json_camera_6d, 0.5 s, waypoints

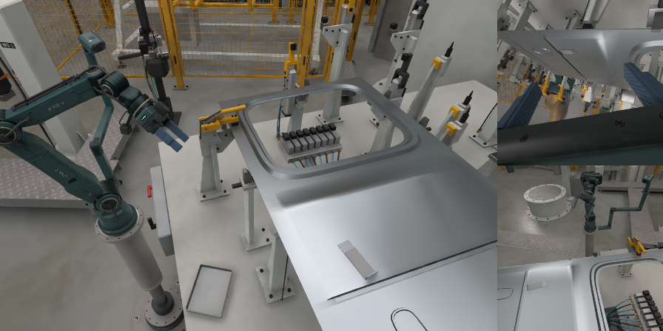R -188 -66 819, 72 66 23, -5 -28 96, 110. Camera 1237, -1 -72 -69
{"arm": {"position": [-0.188, -0.066, 0.819], "rotation": [-0.693, 0.701, 0.169, -0.050, -0.281, 0.959], "gripper": 0.110}}

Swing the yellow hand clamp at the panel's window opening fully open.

{"arm": {"position": [-0.164, -0.091, 0.868], "rotation": [-0.426, 0.805, -0.413, -0.513, 0.161, 0.843], "gripper": 0.110}}
